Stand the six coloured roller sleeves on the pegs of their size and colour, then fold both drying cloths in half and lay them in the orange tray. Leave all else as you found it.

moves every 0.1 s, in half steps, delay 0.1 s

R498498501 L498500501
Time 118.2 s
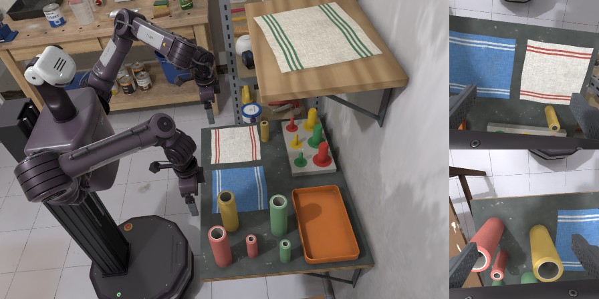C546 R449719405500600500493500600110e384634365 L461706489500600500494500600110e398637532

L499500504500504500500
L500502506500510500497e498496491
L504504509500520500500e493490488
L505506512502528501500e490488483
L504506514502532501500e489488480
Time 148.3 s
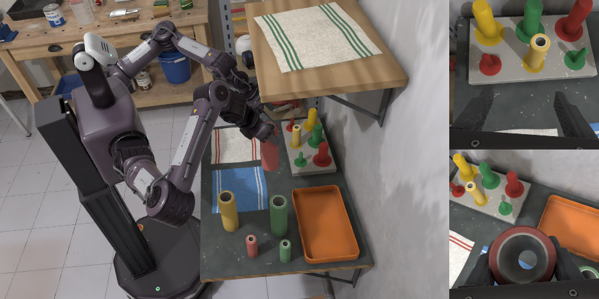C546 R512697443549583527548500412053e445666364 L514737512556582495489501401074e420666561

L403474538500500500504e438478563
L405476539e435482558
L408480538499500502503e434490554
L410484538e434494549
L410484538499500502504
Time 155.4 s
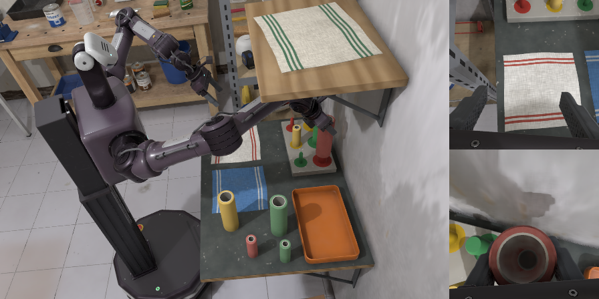C546 R566731481552583520537500407053e474665416 L465725532556583494489501401085e378663592

R498508501
R498508501
R498508501
R498510501
R498510501
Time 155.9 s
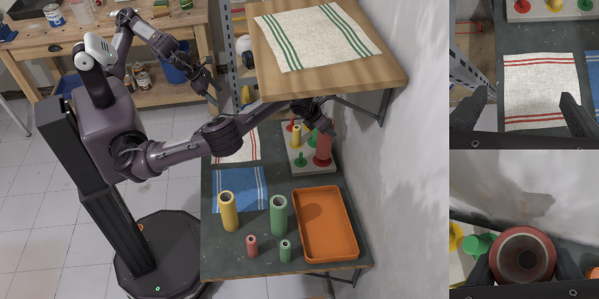C546 R566734481552583520537500407053e475666416 L465725532556583494489501401085e378663592

R498510499
R500508500
R499508502
R499508502
R499510502
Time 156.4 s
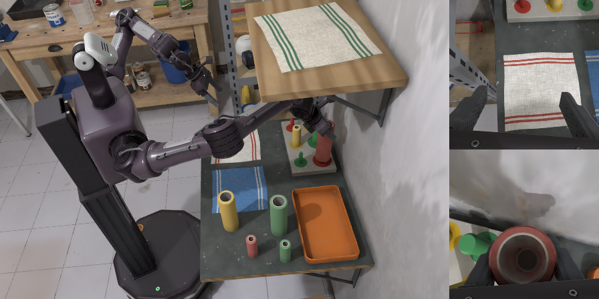C546 R566737481551583521537500407053e475668416 L465725532556583494489501401085e378663592

R499510502
R499510502
R499510502
R499510502
R499508502
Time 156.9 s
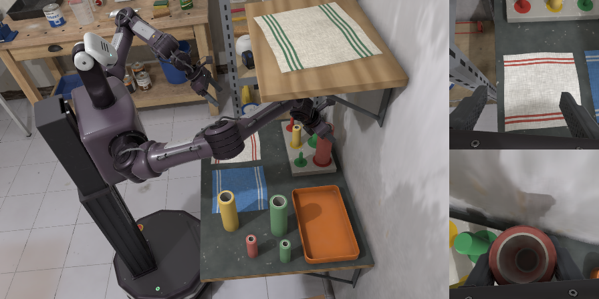C546 R566740481551583520537500407053e476669416 L465725532556583494489501401085e378663592

hold
R499502502
hold
hold
R498498499500500500500
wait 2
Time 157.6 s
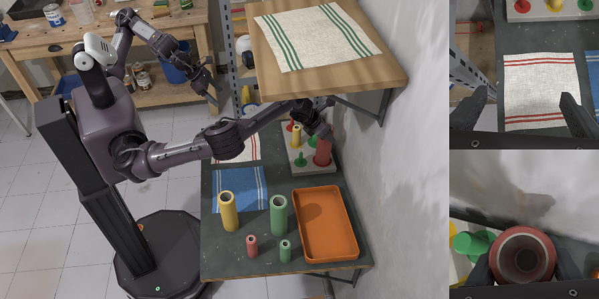C546 R566741481551583520537500407053e476670416 L465725532556583494489501401085e378663592

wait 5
R498498499500500500529
hold
hold
hold
R496498499
hold
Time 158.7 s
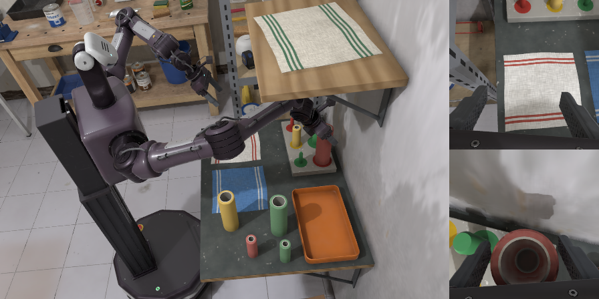C546 R566741481551583520537500407082e476670416 L465725532556583494489501401085e378663592

hold
hold
hold
R488484497
R478466496501500498500
R468444489
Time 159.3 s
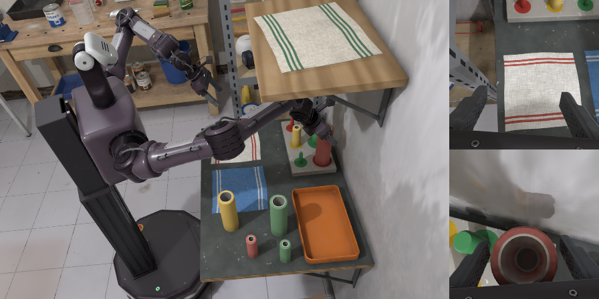C546 R565740481551583520537500407082e476669415 L465725532556583494489501401085e378663592

R460432480
R453436461
R447452447501500498500
R446472434
R450488427501498496500
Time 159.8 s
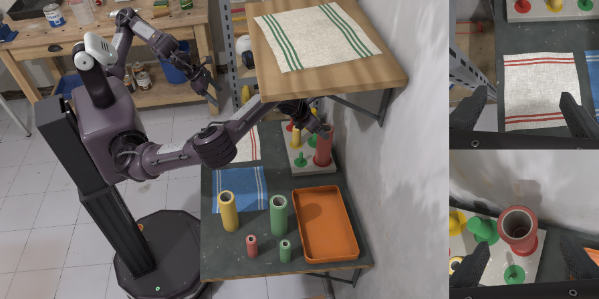C546 R554724473553582521537500407082e470662401 L465725532556583494489501401085e378663592

R452496423503498497500e462514416
R452498421503500497500
R450496421501498496500
R448498420501498498500e456552423
R452498421501500496500
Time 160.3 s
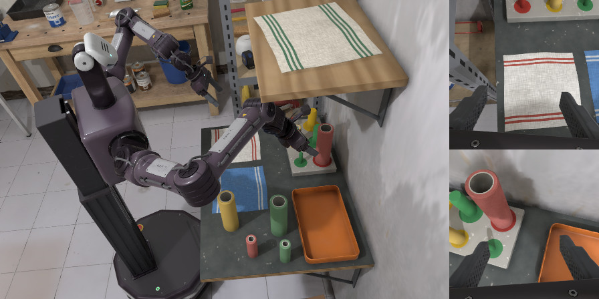C546 R541723452556579523538500408082e458668376 L465725532556583494489501401085e378663592

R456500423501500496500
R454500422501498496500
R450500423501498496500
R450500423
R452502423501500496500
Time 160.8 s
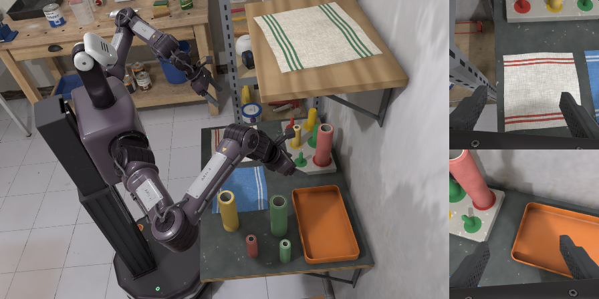C546 R528723430559577526539500408082e442687357 L465725532556583494489501401085e378663592

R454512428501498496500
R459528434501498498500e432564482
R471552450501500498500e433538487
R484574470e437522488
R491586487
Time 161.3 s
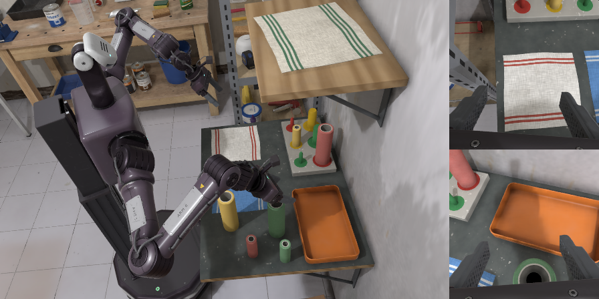C546 R518729412561575527540500409082e423706351 L465725532556583494489501401085e378663592

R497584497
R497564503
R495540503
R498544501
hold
